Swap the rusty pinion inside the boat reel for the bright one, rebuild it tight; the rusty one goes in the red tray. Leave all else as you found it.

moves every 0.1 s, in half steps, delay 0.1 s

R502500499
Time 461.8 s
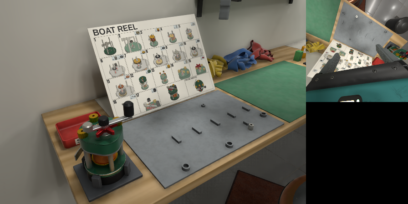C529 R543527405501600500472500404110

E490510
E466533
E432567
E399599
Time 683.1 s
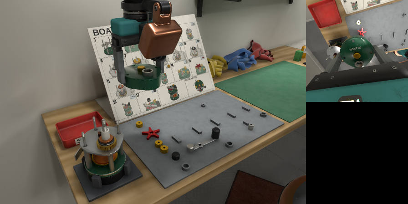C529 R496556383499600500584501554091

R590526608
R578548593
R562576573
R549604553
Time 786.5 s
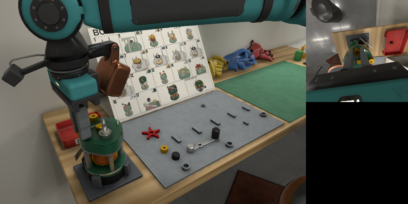C529 R463573346500600500437500578018

hold
hold
R503500503500476500500
R503500503500434500500
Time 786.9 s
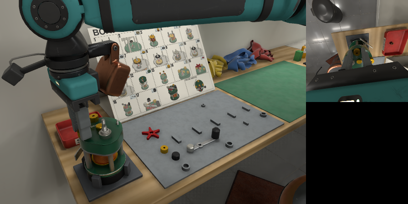C529 R463573346500600499437500578025

R503500503500394500500
R501502501500372500500
R503502501500362500500
R502500499500360500500
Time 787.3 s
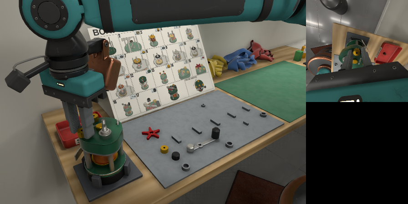C529 R463573346500600499408500540025

R502500500500360500500
R502500500500360502500
R502502500500360502500
R504500501499358502500
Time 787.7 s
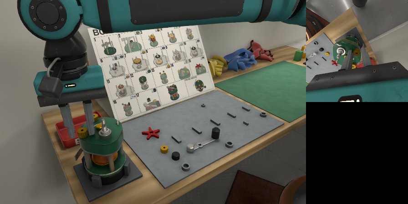C529 R463573345501600500411501454025

R504498501500358500500
R504498501500358500500
R503498501500360500500
R503500501500360500500
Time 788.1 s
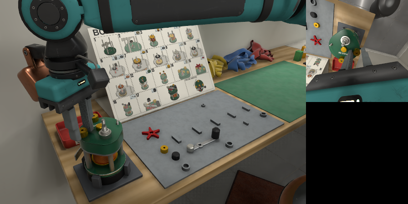C529 R464573345501600500462501407025

R502500502500360500500
R502500502500360500500
R502500500498360500500
R502500501498358499500
